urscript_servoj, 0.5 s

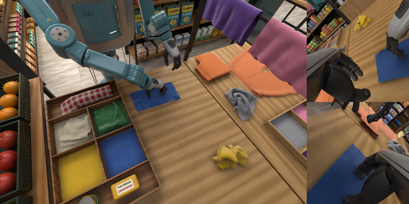R joints 75 -9 -94 43 100 -43 -45, 507 145 773, 0 0 -100, 7 100 0, 50, tips 15 14 125, 21 80 125, 4 79 125. L joints 5 13 -5 137 -7 -95 27, 421 274 854, 8 3 -100, -94 -34 -8, 30, tips 15 -24 124, 21 -70 125, 4 -69 125. Torso joints 276. Base. Camera 888 -68 1379, -47 25 -85, 42 91 4
servoj([1.3153, -0.1639, -1.6464, 0.7513, 1.7488, -0.7534, -0.7797]) # right
rq_move(122) # right
set_thumb([0.015, 0.014, 0.125]) # right
set_index([0.021, 0.080, 0.125]) # right
set_middle([0.004, 0.079, 0.125]) # right
servoj([0.0832, 0.2240, -0.0876, 2.3959, -0.1286, -1.6587, 0.4729]) # left
rq_move(174) # left
set_thumb([0.015, -0.024, 0.124]) # left
set_index([0.021, -0.070, 0.125]) # left
set_middle([0.004, -0.069, 0.125]) # left
set_torso([0.276])
set_base([0.000, 0.000, 0.0000])

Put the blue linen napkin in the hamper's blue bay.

servoj([1.3129, -0.1684, -1.6527, 0.7437, 1.7537, -0.7472, -0.7853]) # right
set_index([0.021, 0.079, 0.125]) # right
set_middle([0.004, 0.079, 0.126]) # right
rq_move(173) # left
set_index([0.020, -0.070, 0.125]) # left
